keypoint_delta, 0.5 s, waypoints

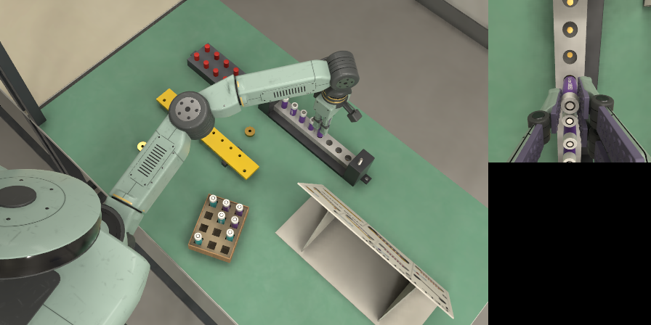R 259 1269 728, 0 100 0, -69 0 -72, 16. Base. Camera 1367, 3 90 43, 100 -3 0

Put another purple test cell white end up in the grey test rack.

R500524500497499497504499504 B500500500
